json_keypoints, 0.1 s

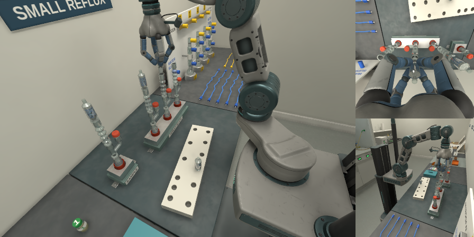R 559 -137 364, 0 0 -100, 70 71 0, 19, tips 0 -19 156, 19 0 156, 0 19 156, -19 0 156. Base. Camera 193 390 604, 38 -65 -66, -89 -45 -7
{"arm": {"points": [559.3, -137.0, 484.1, 545.4, -151.0, 364.2, 573.0, -123.1, 364.1], "thumb": [0.0, -19.3, 155.8], "index": [19.2, 0.0, 155.9], "middle": [0.0, 18.9, 155.6], "ring": [-19.2, 0.0, 155.9]}, "base": [0.0, 0.0, 0.000]}

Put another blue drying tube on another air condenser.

{"arm": {"points": [558.6, -136.4, 478.0, 549.9, -145.1, 358.0, 567.0, -127.8, 358.0], "thumb": [0.0, -12.5, 152.6], "index": [8.2, 1.0, 150.8], "middle": [0.0, 8.0, 150.0], "ring": [-8.0, 1.0, 150.0]}}
